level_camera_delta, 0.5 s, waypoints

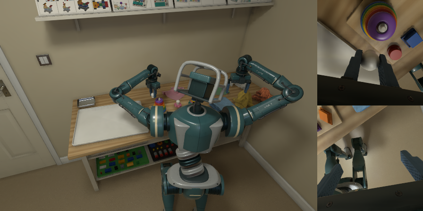R 502 620 1008, 0 100 0, 100 0 -1, 110. L -50 734 1148, 0 100 0, 69 0 -72, 30. Base. Camera 909, -1 59 81, 100 1 0

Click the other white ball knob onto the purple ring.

R500500500 L544501521501500499470 B500500500
